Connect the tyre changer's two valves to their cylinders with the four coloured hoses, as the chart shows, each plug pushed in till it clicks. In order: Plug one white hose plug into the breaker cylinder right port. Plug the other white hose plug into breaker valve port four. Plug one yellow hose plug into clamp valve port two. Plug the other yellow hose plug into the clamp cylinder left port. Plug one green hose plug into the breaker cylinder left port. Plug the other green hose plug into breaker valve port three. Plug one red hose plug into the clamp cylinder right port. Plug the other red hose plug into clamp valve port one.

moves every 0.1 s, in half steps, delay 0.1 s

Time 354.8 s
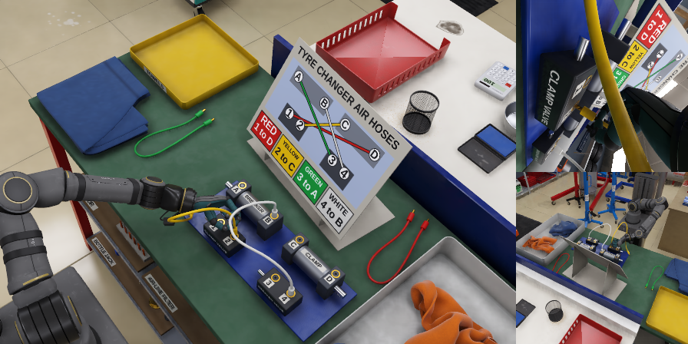C553 R501811438568529433570499571000t515530591i516544592m505538553e387759420

R502504499
hold
R502504499
R502504499
hold
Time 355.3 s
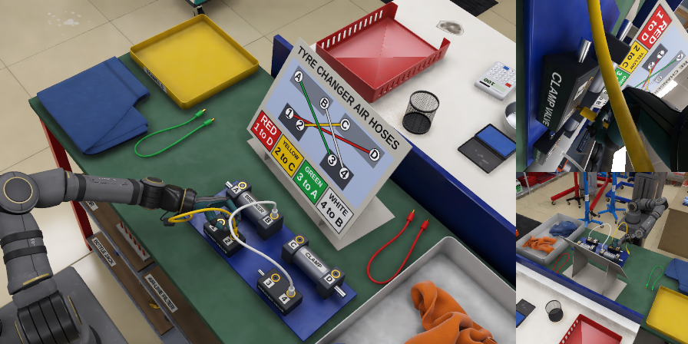C553 R501812438568529433570499571000t515530591i516544592m505538553e387760420

R503504498
hold
hold
hold
hold
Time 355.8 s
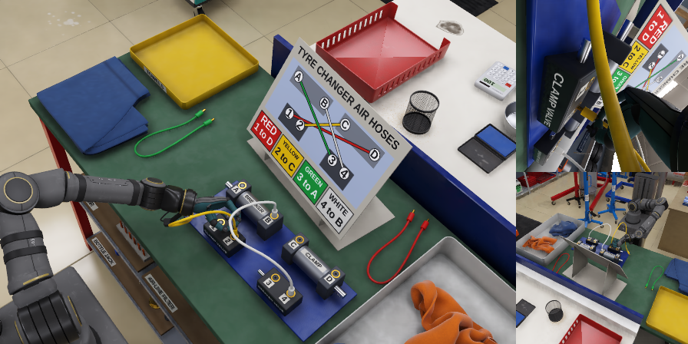C553 R501812437568529433570499571000t515530591i516544592m505538553e388760420

hold
hold
R502502499
R499504498
R499506498
R499508498
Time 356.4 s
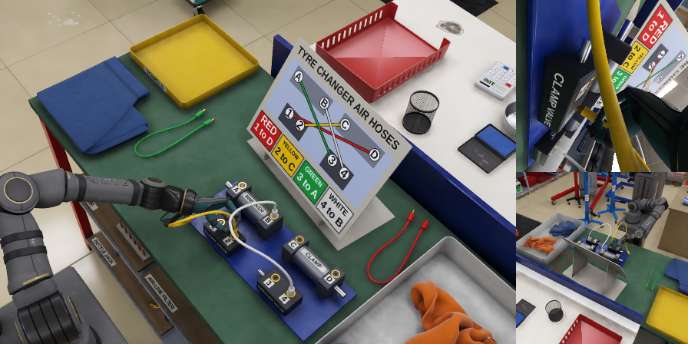C553 R501812437568529433570499571000t515530591i516544592m505538553e387760420

R500510497
R502510499
R502510499
R501510502
R503512500
